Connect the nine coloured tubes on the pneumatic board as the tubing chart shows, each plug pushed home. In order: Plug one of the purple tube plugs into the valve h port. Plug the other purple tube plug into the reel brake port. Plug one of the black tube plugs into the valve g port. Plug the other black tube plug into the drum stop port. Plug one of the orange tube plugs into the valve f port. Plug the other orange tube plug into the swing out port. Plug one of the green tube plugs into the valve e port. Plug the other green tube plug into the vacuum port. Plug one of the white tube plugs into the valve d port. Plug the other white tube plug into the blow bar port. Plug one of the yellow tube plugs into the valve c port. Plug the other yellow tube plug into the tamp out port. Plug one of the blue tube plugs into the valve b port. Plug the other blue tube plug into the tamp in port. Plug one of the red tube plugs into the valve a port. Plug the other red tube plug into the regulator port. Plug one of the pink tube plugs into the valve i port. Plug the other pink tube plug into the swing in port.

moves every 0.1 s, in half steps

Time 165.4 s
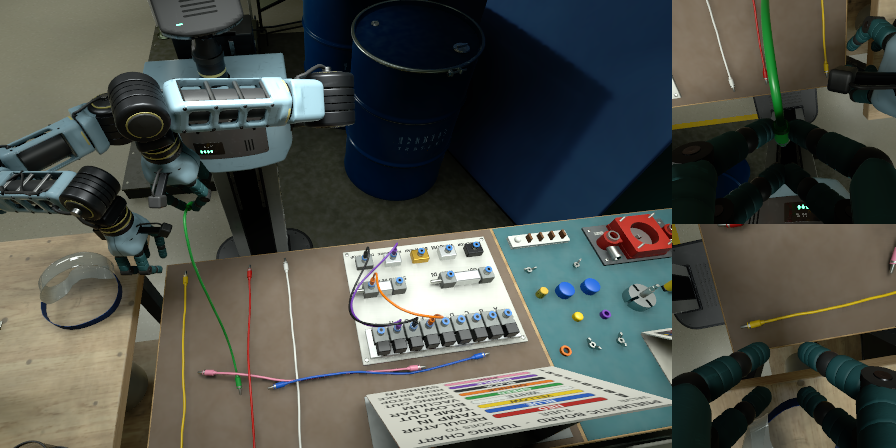C555 R411683352509600500498500400019t519483631i519517631m481517631r481483631e337649376 L440639361500599510400500501005t519509629i519488630m481496630r481505630e501610394

L510418480476506500500
L520466496480506501500
L533510511483508501500
L550550532489510500500
L566572547492510500500
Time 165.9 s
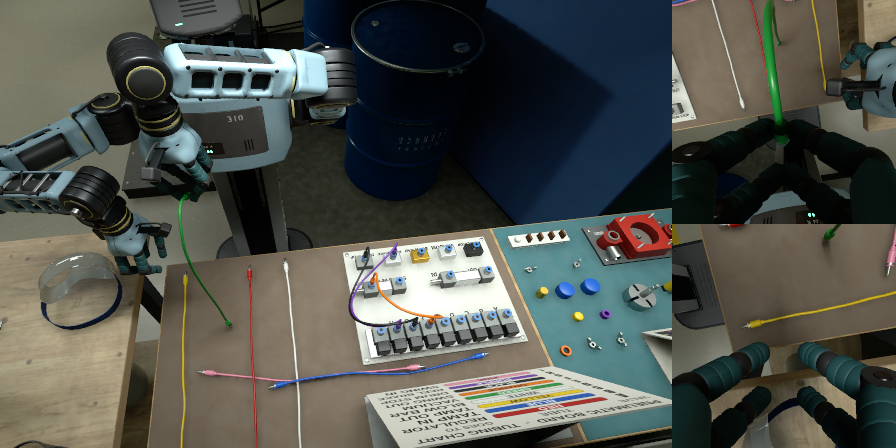C555 R411683352509600500498500400019t519483631i519517631m481517631r481483631e337649376 L444633359500600497400500506005t519509629i519488630m481496630r481505630e505605399

L583572557493512502500
L596558564493512502500e629522534
L613536569494514500500e631524550
L623520570494514500500e629530561
L630510571494514500500e625540571
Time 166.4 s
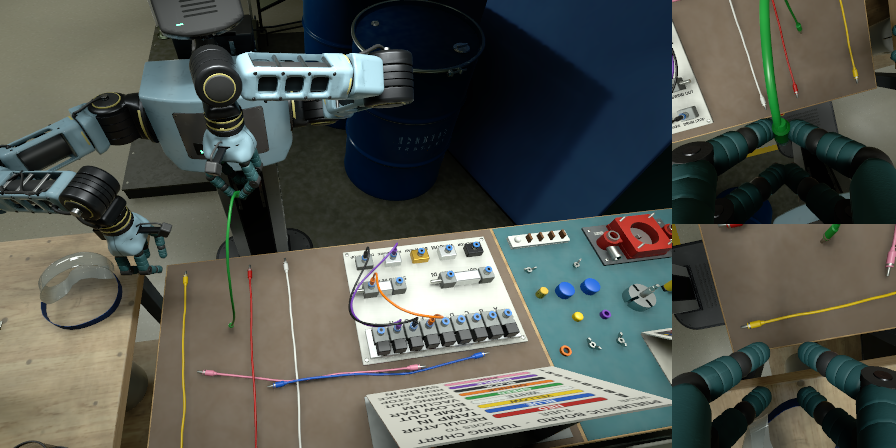C555 R411683352509600500498500400019t519483631i519517631m481517631r481483631e337649376 L463644371499600491401500514005t519509629i519488630m481496630r481505630e531610406

R504500501 L635506569494514500500e618550578
R514502502e511494491 L635504569494514500500e611558586
R533502503 L633504568496514499500e602566590
R561506504 L623504564497512500500e586568587
R585508505 L607502558497510500500e566562579
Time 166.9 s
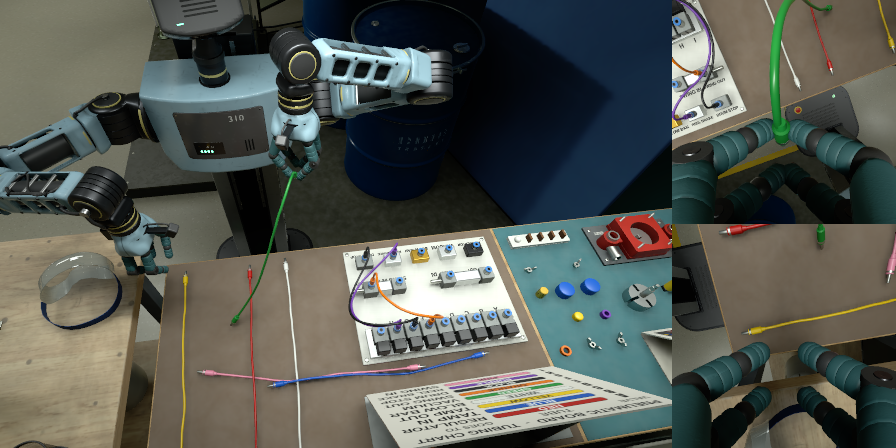C555 R415683352509600500498500400019t519483631i519517631m481517631r481483631e340648373 L489645385496599486403500524005t518509629i519488630m481496630r481505630e554621424

R606510505 L584500544499508499500
R616512506 L561500531499506499500
R621512508 L535500518
R621514508
R621514508
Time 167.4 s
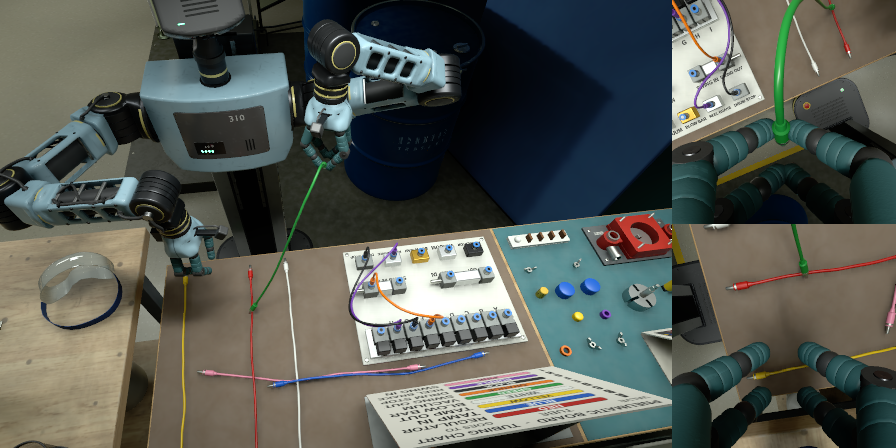C555 R438686353508600500498501400019t519483631i519517631m481517631r481483631e360647363 L501646391495599485404500528005t518509629i519488630m481496630r481505630e560629433

R614512506e602492477
R592510506
R565506506
R538502505
hold
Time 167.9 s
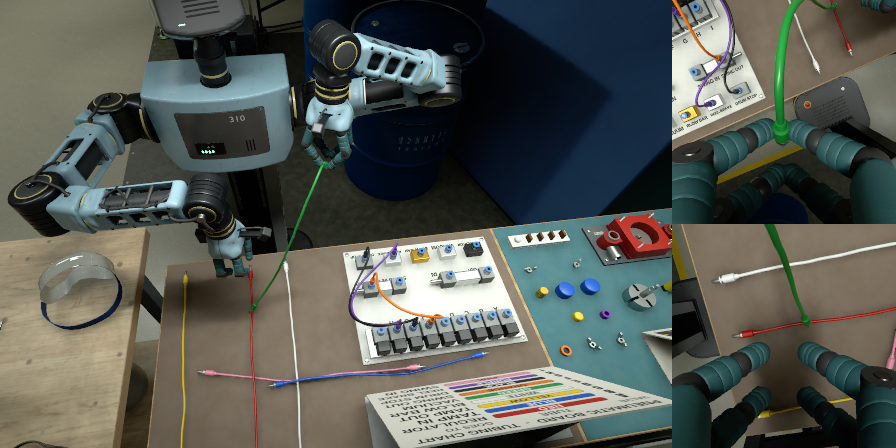C555 R456688354508600500498501400019t519483631i519517631m481517631r481483631e376646360 L502646391496599485404500528005t518509629i519488630m481496630r481505630e560629433

hold
L497498503
hold
hold
hold
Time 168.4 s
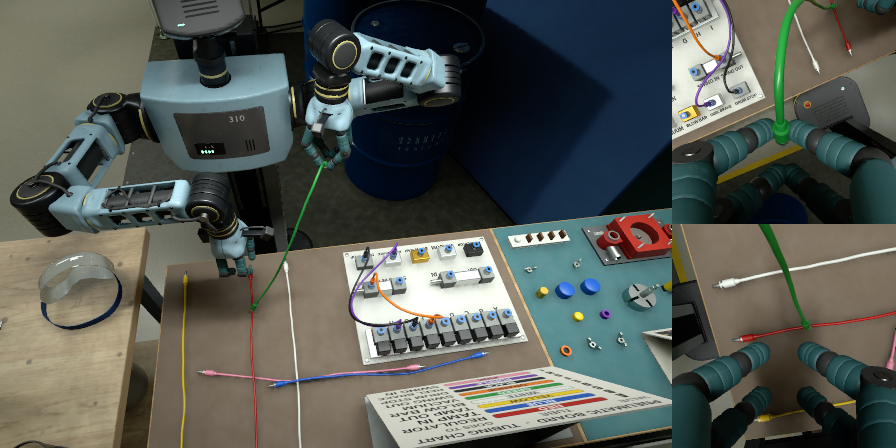C555 R457688354508600500498500400019t519483631i519517631m481517631r481483631e377646360 L502645391496599485404500528005t518509629i519488630m481496630r481505630e560629433

hold
R494500500 L493498502
hold
R494500500
Lt500480489i500535477
hold
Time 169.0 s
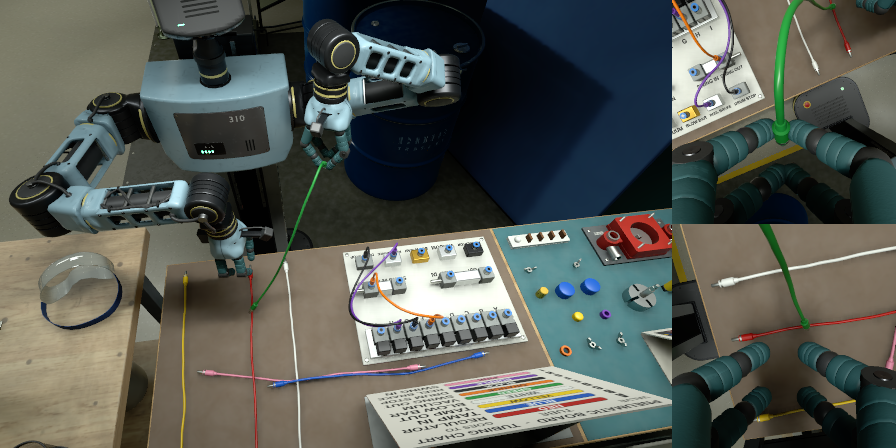C555 R456688353509600500498500400019t519483631i519517631m481517631r481483631e377646360 L501645391496599485404500528005t518509629i519488630m481496630r481505630e560629433

hold
hold
R494510495500492497500
R491522486500482497500
R486544474501466496500
R483562463501452496500
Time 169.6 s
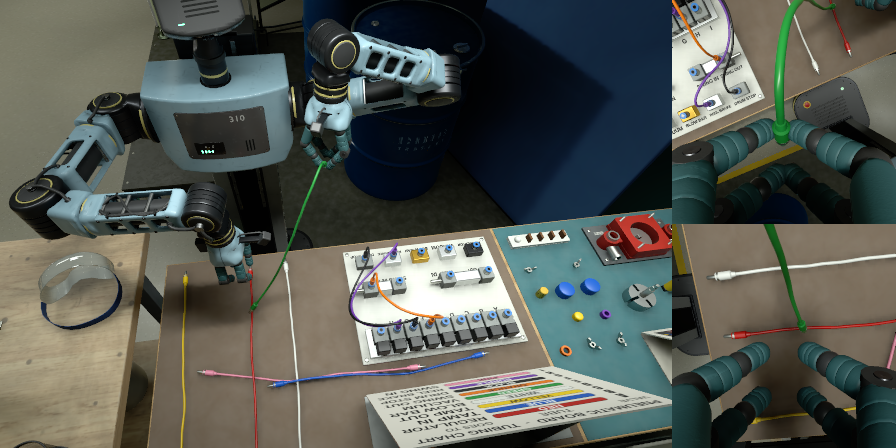C555 R455692351510599502509501400019t519483631i519517631m481517631r481483631e375648360 L501645391496599485404500528005t518509629i519488630m481496630r481505630e560629433

R481578456501442493500 L496500502
R481586453501440493500
R487588461501450493500
R492584473500462494500
R497568486498478496500
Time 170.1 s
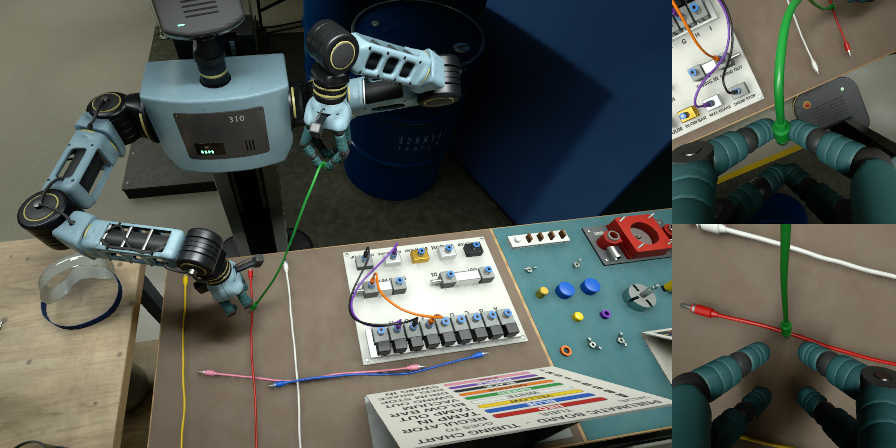C555 R453709343513599507543501410019t519483631i519517631m481517631r481483631e373658360 L501645391496599485404500528005t518509629i519488630m481496630r481505630e560629433

R500548497
R500528500499496499500
hold
hold
hold
hold
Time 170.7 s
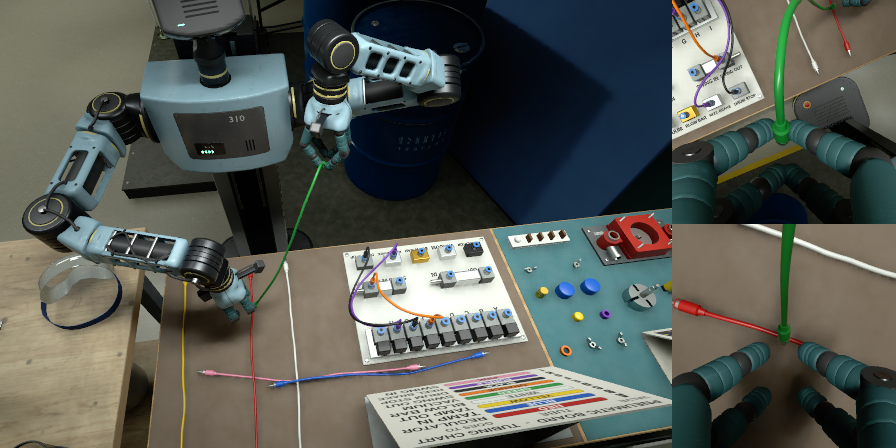C555 R453714342513599507546500411019t519483631i519517631m481517631r481483631e373662360 L501645391496599485404500528005t518509629i519488630m481496630r481505630e560629433

R500512503e503500500
R500526503500500503500e508504500
R502544504500502503500e511510500
R503554506
R503552506
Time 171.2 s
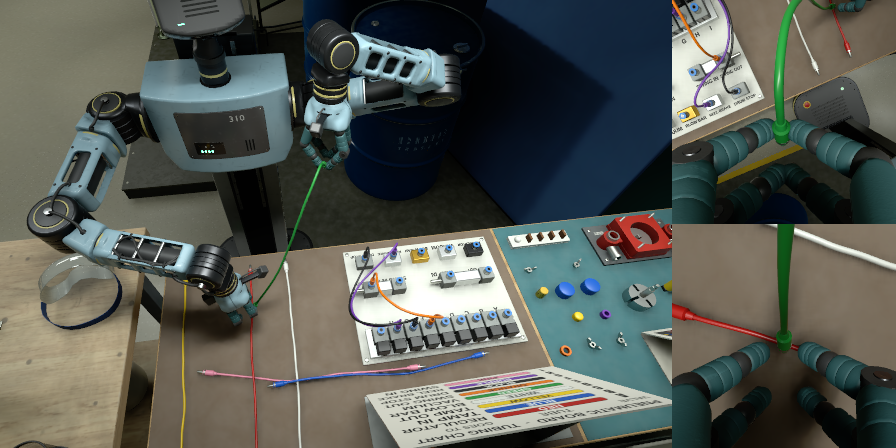C555 R454721343512599507545501411019t519483631i519517631m481517631r481483631e374663360 L501645391496599485404500528005t518509629i519488630m481496630r481505630e560629433

R503540506
R500524503 L497498503
hold
hold
Rt500506500i500495500m500496501r500506500
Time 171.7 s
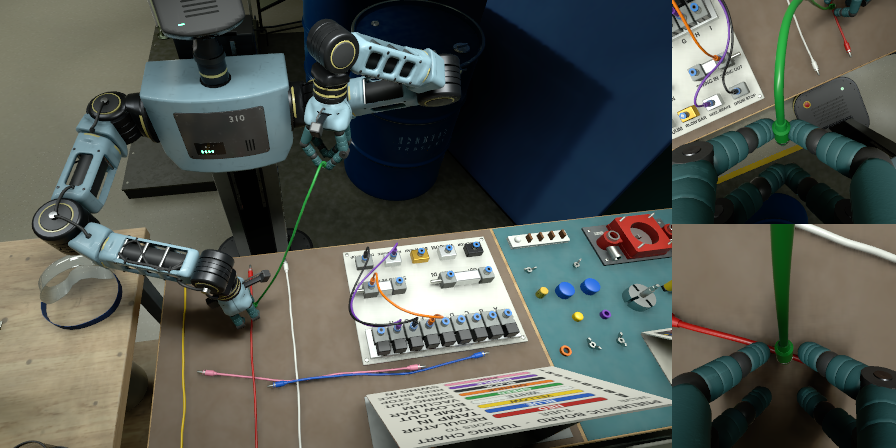C555 R454725343512599507545501411018t519483631i519517631m481517631r481483631e375665361 L501645391496599485404500528005t518509629i519488630m481496630r481505630e560629433

hold
R499498501t500506500i500495500m500495500r500506500
Rt500506500i500494500m500494500r500506500
Rt500501500i500499500m500494500r500506500
Rm500494500r500506500
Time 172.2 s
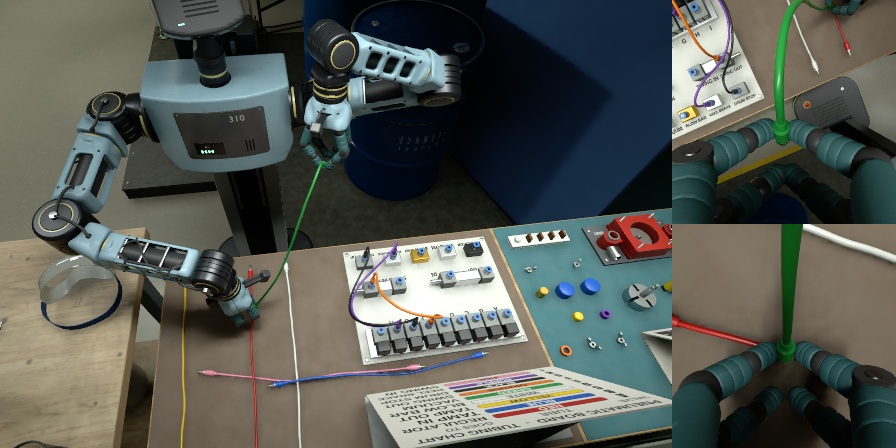C555 R454725343512599507545501411009t519489632i519514632m481510631r481491632e375665361 L501645391496599485404500528005t518509629i519488630m481496630r481505630e560629433

Rm500494500
Rt500508497i500489496m500493497r500507497
Rt500517492i500475488m500480488r500520488
Rt500524486i500465478m500470478r500531477
Rt500525485i500462475m500468476r500533475
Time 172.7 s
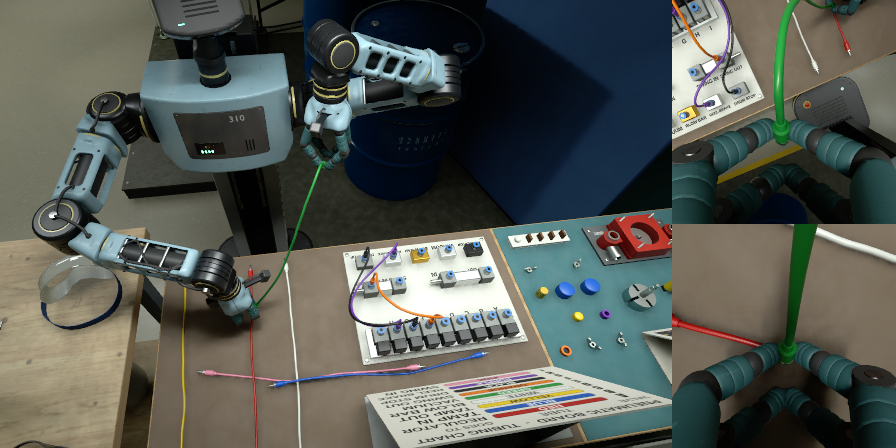C555 R454725343512599507545501411005t519492630i519513632m481505630r481496630e375665361 L501645391496599485404500528005t518509629i519488630m481496630r481505630e560629433

Rt500524486i500462474
Rt500523487
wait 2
R499486501
R499468501 L497500500
R494440500 L494500489497500500500
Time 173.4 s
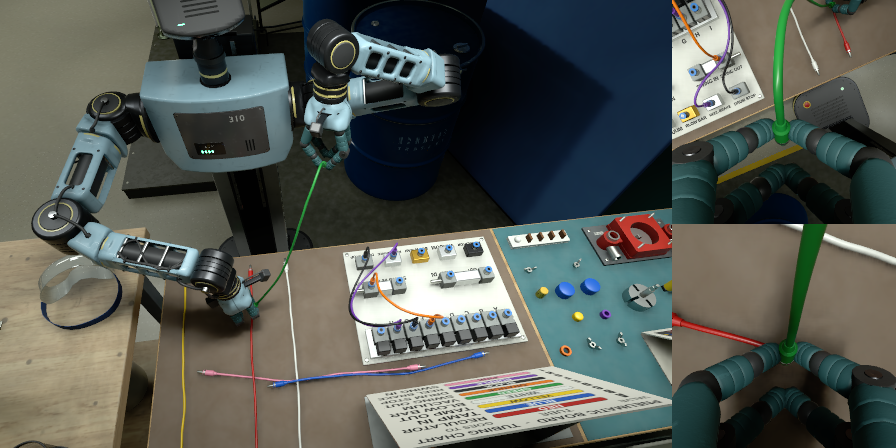C555 R455724343512599507545501411005t519492630i519513632m481505630r481496630e375665361 L501645391496599485404500528005t518509629i519488630m481496630r481505630e560629433

R490416496500502497500 L489504471493498502500
R475398483501508490500 L479508443486496503500
R459390471504514484500 L471512416480492504500
R440388456505522474500 L463516395475490504500
R424390444506528467500e410474524 L460516384472490504500e478484456
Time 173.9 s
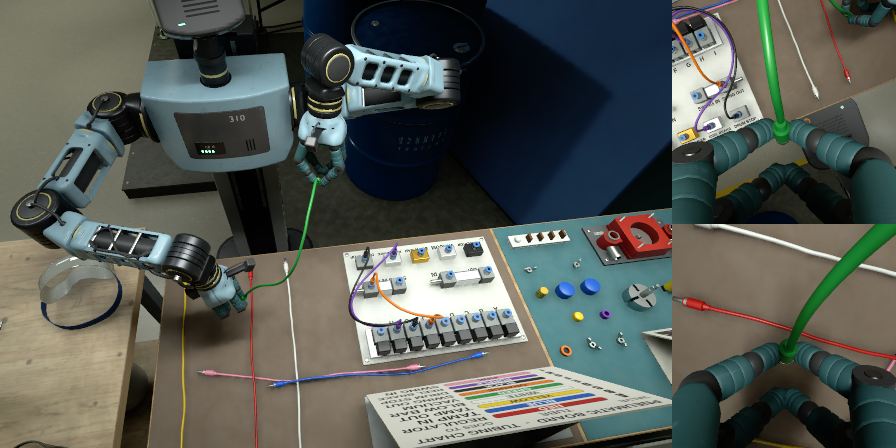C555 R450705339520598507539499408005t519492630i519513632m481505630r481496630e367659361 L498647379494597477403500524005t518509629i519488630m481496630r481505630e558628428

R415390439507532463500 L459518379469490504500
R412390436507534463500 L459518376469490504500
R414390437507534463500 L461518377469490504500
R415390436505534462500 L461518374468490506500
R416390434507532460500 L461518374468490506500
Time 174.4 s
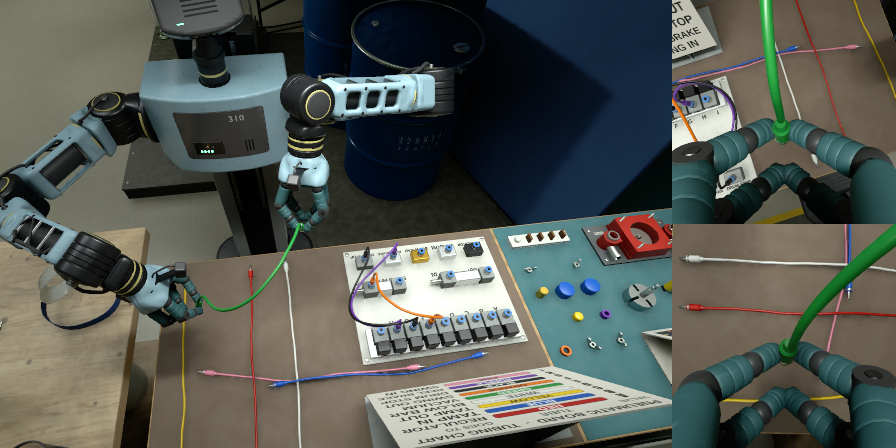C555 R434682326545589504516496401005t519492630i519513632m481505630r481496630e349655367 L490651353495591459401502517005t518509629i519488630m481496630r481505630e553625417

R418392436507532460500 L461520374468490506500e464496445
R421394438505532462500 L461520374468490506500e459496447
R425402442506530464500 L461518377468490506500
R439418455504524471500 L464518380471490506500
R456438468503518479500 L465516387471490506500
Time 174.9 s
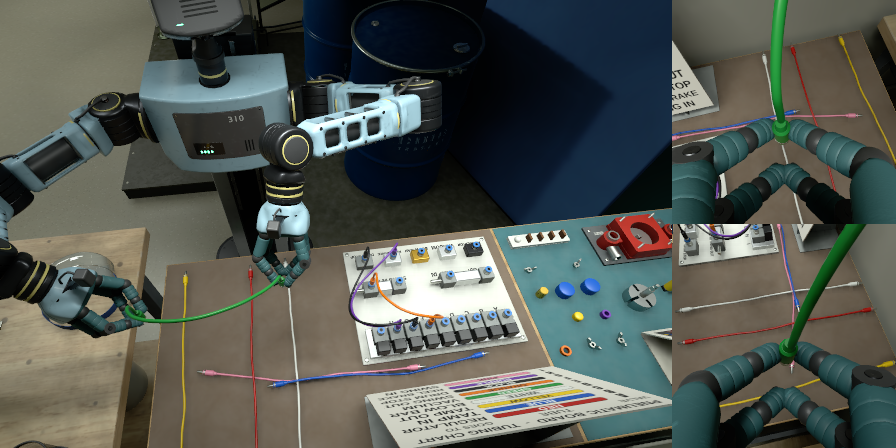C555 R419662313567574495494499400005t519492630i519513632m481505630r481496630e342653372 L483655327495581441400501509005t518509629i519488630m481496630r481505630e544625406

R475464483 L472514406475492504500
R490482493500506494500 L479508432480494504500
L488504462
Rt500522488i500462473
L498500496
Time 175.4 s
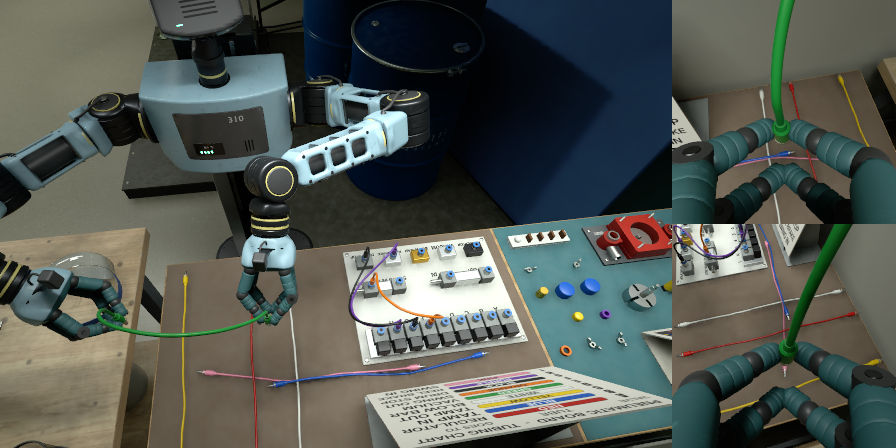C555 R415657310570571493489500401005t519492630i519513632m481505630r481496630e341652373 L479657313497574433400500505005t518509629i519488630m481496630r481505630e539626399

L500500500497500500500
R501500501
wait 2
L502498504
hold
R504498504 L504498504
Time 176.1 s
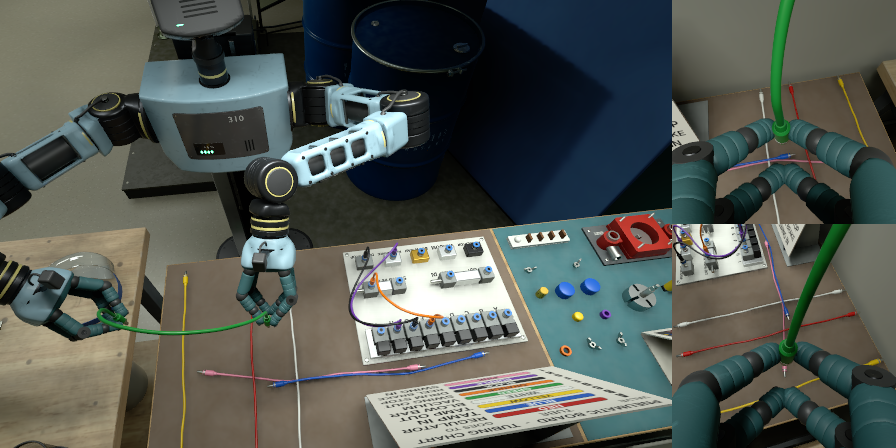C555 R416657310570571493489500401005t519492630i519513632m481505630r481496630e341652373 L479657313497573432400500505005t518509629i519488630m481496630r481505630e539626399

L504498504
L504498504
hold
hold
hold
B500502500
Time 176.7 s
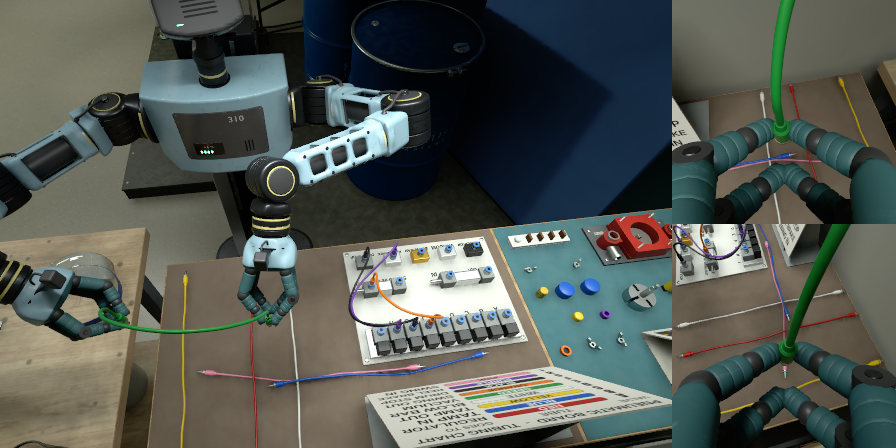C555 R416657310570571493489500401005t519492630i519513632m481505630r481496630e341652372 L479657313497573432400500505005t518509629i519488630m481496630r481505630e539626400

B498508500
Lt500480490i499535476 B497517500
B495527500
B493536500
B491545501
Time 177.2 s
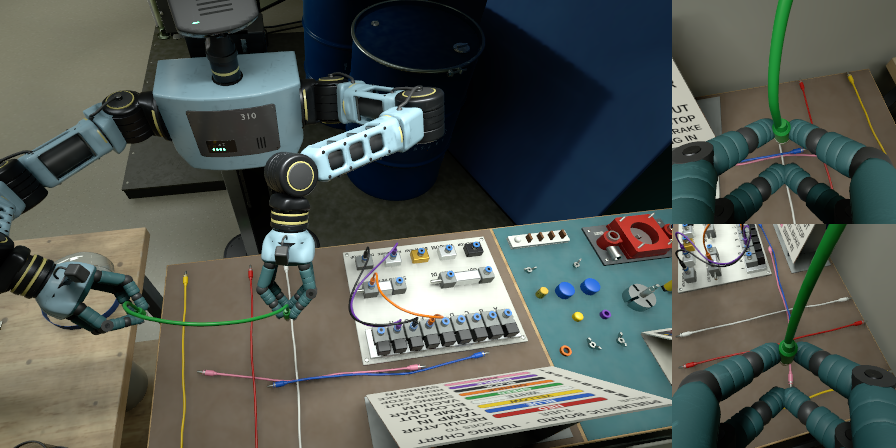C555 R425657313570571493489500401005t519492630i519513632m481505630r481496630e351652376 L489657316497573432400500505005t518509630i519488630m481496630r481505630e550626403

B490552501
Rt500521489i500461472 B489558500
B488563500
B487567501
B486570501
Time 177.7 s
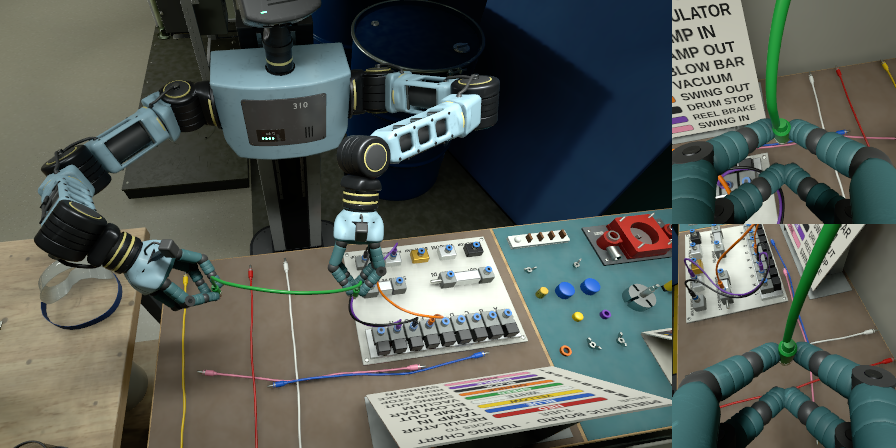C555 R455657324570571493490500401005t519491630i519513632m481505630r481496630e381652386 L518657327497573432400500505005t518509630i519488630m481496630r481505630e579626414

B486571500
B487571500
B487569501
B487565501
B488561500
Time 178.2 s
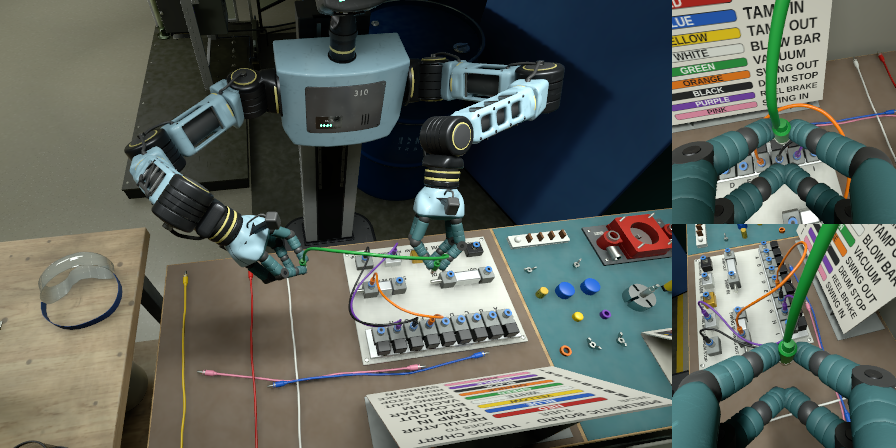C555 R491657337570571493490500401005t519491630i519513632m481505630r481496630e415652399 L554657340497573432400500505005t518509630i519488630m481496630r481505630e613626427

B490555500
B491549500
B492540501
B494532501
B496522500
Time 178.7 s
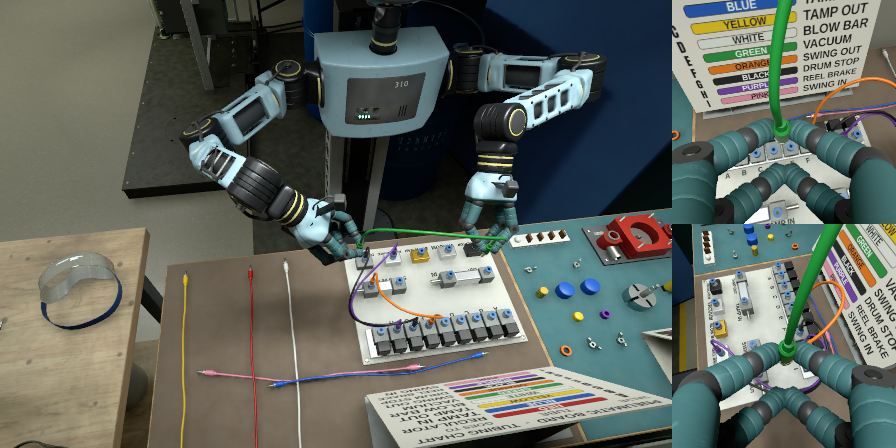C555 R514657345570571493490500400005t519491630i519512632m481505630r481496630e438652407 L577657348497573432400500505005t518509630i519488630m481496630r481505630e636626435

B497513500
hold
hold
hold
hold
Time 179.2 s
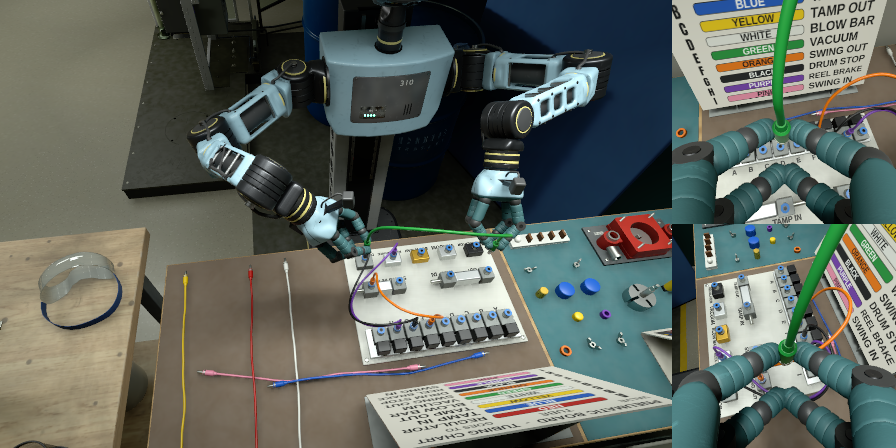C555 R516657346570571493490500401005t519491630i519512632m481505630r481496630e441652408 L579657349497573432400500505005t518509630i519488630m481496630r481505630e639626436

hold
hold
hold
hold
R502502504500506500500 L499512499
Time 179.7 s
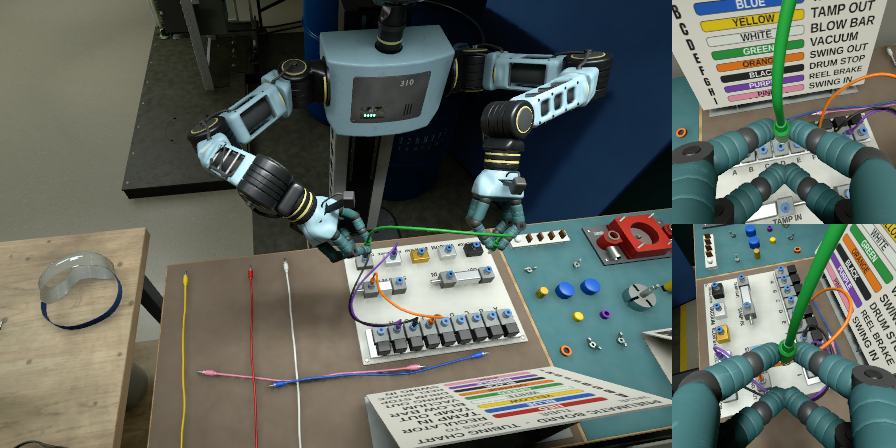C555 R517657346570571493490500401005t519491630i519512632m481505630r481496630e441652408 L580657350497573432400500505005t518509630i519488630m481496630r481505630e639626436

R503506506500514500500 L498530493
R503512508500526500500i500461471 L496558483
R505516510500536500500 L493580475499500499500
R505520513500546500500 L492600468
R508522515500550500500 L489612465496502499500
